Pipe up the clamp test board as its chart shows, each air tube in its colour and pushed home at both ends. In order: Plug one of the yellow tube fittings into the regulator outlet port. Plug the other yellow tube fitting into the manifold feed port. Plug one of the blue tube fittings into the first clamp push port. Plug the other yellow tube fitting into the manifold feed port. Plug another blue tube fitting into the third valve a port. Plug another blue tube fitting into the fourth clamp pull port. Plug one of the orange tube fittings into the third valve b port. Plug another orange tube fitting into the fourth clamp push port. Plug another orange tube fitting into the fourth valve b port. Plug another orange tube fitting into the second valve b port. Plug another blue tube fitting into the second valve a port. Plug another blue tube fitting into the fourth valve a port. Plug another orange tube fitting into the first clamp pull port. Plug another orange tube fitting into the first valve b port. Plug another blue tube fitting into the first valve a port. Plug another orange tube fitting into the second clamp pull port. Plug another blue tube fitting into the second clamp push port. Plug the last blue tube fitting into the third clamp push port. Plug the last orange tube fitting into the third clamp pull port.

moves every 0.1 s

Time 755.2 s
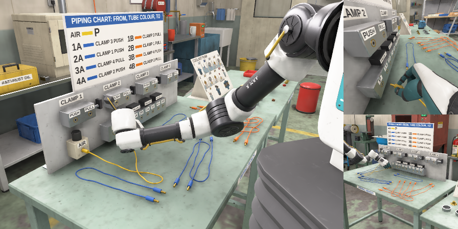C522 R456620482452578540564501577000t516536625i516558626m507544564r490542557l478542552e542576430

R500491499500489500500
R499493500500489500500
R498494501500490500500
R497495502500493500500
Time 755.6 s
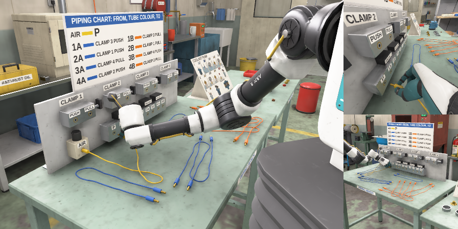C522 R455617482446578532551501586000t516536625i516558626m507544564r490542557l478542552e548573436

R497495502500496500500
R498497501500498500500
hold
hold
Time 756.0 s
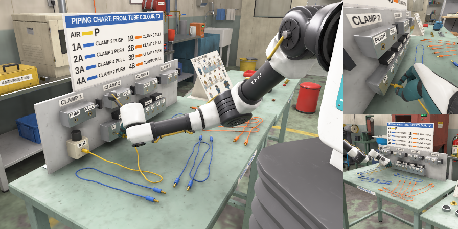C522 R454617483445578530548501588000t516536625i516558626m507544564r490542557l478542552e548572438

hold
R499497501500498500500
R497497502500497500500
R496497502500497500500
R497498502500498500500
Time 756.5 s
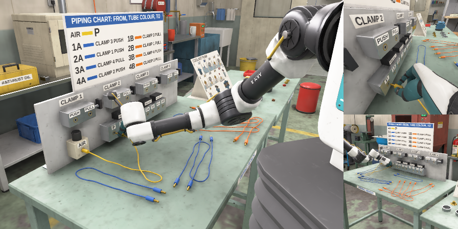C522 R453616483444578528545501589000t516536625i516558626m507544564r490542557l478542552e548571438

R497498501
R497499501
R498499500
R499498500
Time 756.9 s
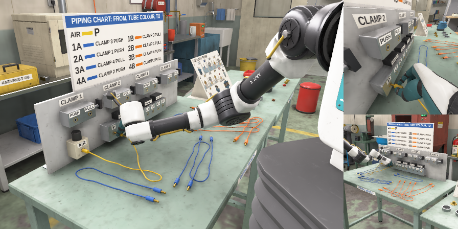C522 R452616484444578527544501590000t516536625i516558626m507544564r490542557l478542552e547571438

R500498499t501506498i501492497m500500501l501499501
hold
hold
hold
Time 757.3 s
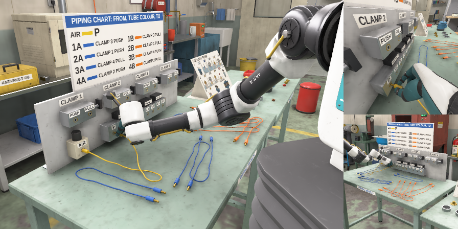C522 R452616484444578527544501590000t516535625i516557625m507544565r490542558l479541553e547571438

R500498499
R499498499
R499498500
hold
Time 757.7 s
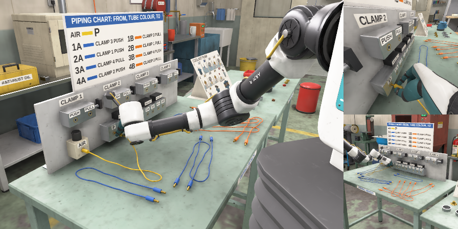C522 R451617484444578527544501590000t517535625i516557625m507544565r490542558l479541553e547571437

hold
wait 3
R500498499
R499498499
hold
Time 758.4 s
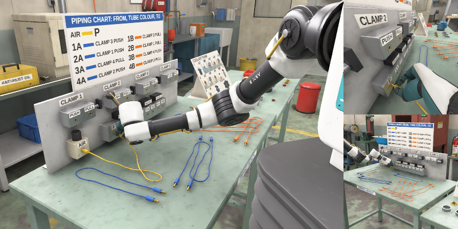C522 R451616485444578527544501590000t517539624i517553624m507544565r490542558l479541553e546571437

Rt499505498
Rt499505498i501496499m500500499l500501499
Rt498501501i500501502m499499509r500498508l500498507
Ri500500502
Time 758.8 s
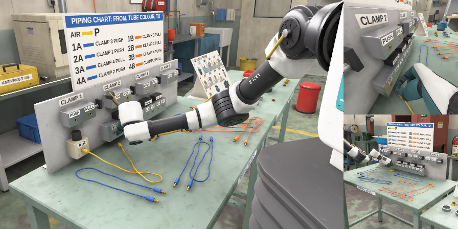C522 R451616484444578527544501590000t516540623i517553625m507544566r490541559l478540553e546572437

Rt499490501i499507501m500500505r500499504l500499504
R501500498500503500500t499486500i498515500m500500502r500500502l501500502
R502502497500507500500i499513499m500500501
R502504495501511500500t500493500r500500502
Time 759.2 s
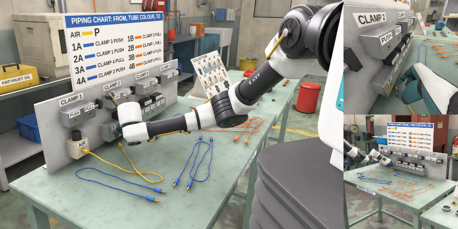C522 R451617484445578530548501588010t515529624i515565626m506543574r490540565l479539559e545573435

R502505494501513500500
R502505495500514500500
R501505496500514500500
R500505496500514500500
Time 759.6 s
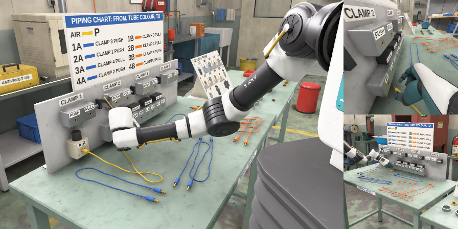C522 R452620483452578540564501577014t515526624i516567625m506543574r490540566l479539560e537575427

R500505495500514500500
R500504496500513500500
R500504496500511500500
R501503497500509500500
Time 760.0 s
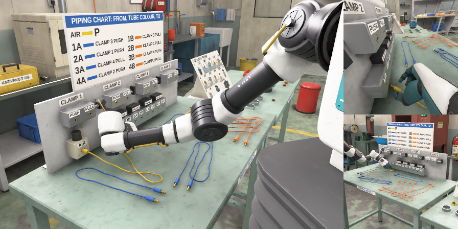C522 R452623482460578548577501564014t515526624i516567625m506543574r490540566l479539560e527574419

R501501498501507500500
R501499500501504500500
hold
hold
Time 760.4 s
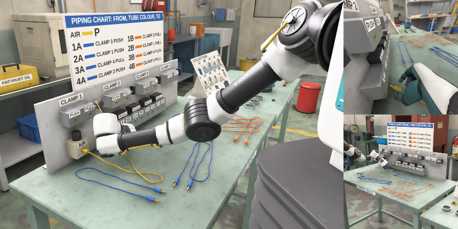C522 R452624482463578551581500559014t515526624i516567625m506543574r490540566l479539560e523573416

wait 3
R502498499
hold
R502498499
hold
hold
R500500500
R499503502500501500500
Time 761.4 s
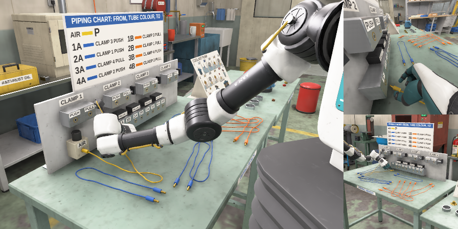C522 R452624482463578551581500559014t515526624i516567625m506543574r490540566l479539560e523573416

R499504503
R499504503500501500500
R500504501500501500500
R501505499
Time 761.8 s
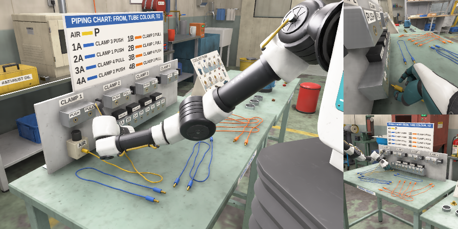C522 R451626483464578551582500557014t515526624i516567625m506543574r490540566l479539560e519570414

R502505499
R502503499
R501502499
R501502499
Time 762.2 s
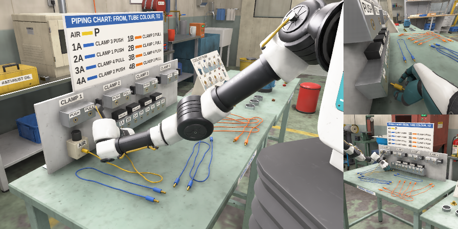C522 R451629483464578551582500557014t516526624i516567625m506543574r490540566l479539560e517569413

hold
Ri499500500
hold
Rt498499500
hold
R502501499t499504500i500496500
hold
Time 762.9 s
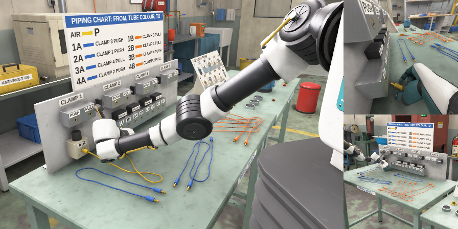C522 R451629484464578551582500557013t516527624i515566625m506543574r490540566l479539560e516569412

hold
Rt499504500i500495500
Rt498504500
Ri500495500
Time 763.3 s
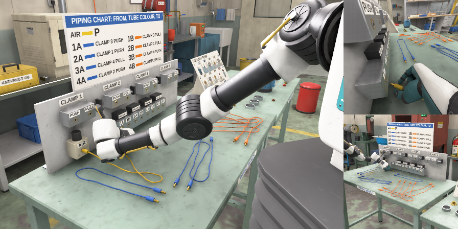C522 R451629484464578552582500557007t516531624i516563626m506543574r490540566l479539560e516569412

Rt498504500i500494500
Rt498505500i500494500
Ri501494500
Rt499502499i501497499
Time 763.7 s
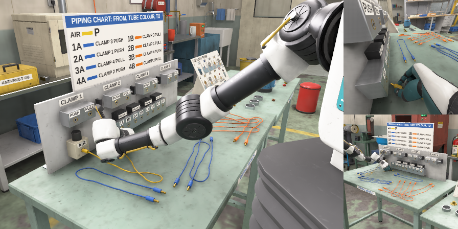C522 R451629484464578552582500557002t516534625i516558626m506543574r490540566l479539560e516569412

Rt499506498i501492497r500500499l500500499
Rt500511496i502488495m500500497r500500497l500500498
Rt500515495i502485494l500500497
Rm500500497r500500497
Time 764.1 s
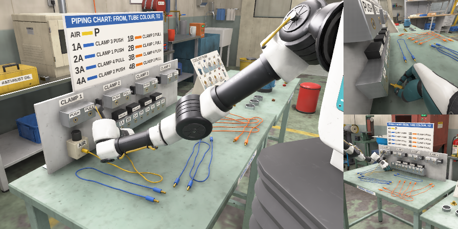C522 R451629484464578551582500557000t517535624i516556625m506544573r490540564l479539558e516569412

Rm500500497r500500497l501500497
Rm500500497r500500497
Ri502487495m500500497r500500497l501501498
Rm500500497r500500497l500500498
R503500499
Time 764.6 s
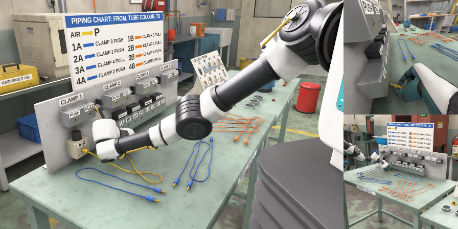C522 R451629484464578551582500557000t517535624i516556625m506544568r490540560l480539554e516569412

R503499499m500500497r500501497l500500498
R503498499
R502497499m500500497l500501499
R502496499
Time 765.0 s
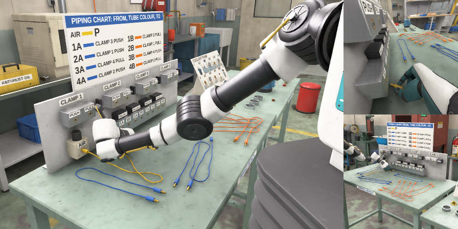C522 R451629484464578551582500557000t517535624i516556625m506544565r490541557l479539552e517569413

R502496499m500501498r499501499l500501499
R502495499t500510497i501491497l500501499
R502493499t501506498i501495498r500502499
R502492499m500500501r500501500l500501500
